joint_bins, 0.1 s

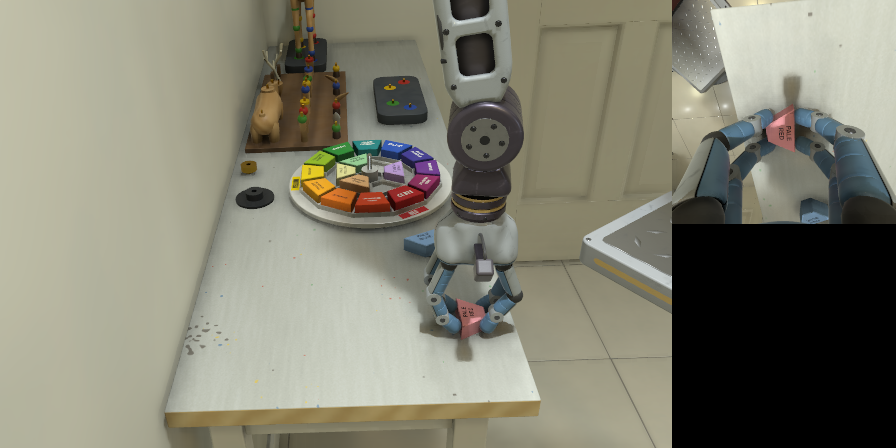R joints -44 49 141 0 -10 -8, 446 222 21, 0 0 -100, 61 80 0, 21, tips 18 -19 146, 18 18 146, -18 20 146, -18 -18 146. Torso joints 520. Base. Camera 14 685 550, 71 -45 -54, -56 -83 -5

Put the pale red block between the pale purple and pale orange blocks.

128 128 128 128 128 128 7 128 128 128 128 129 128 128 129 128 128 128 128 128 128 128 128
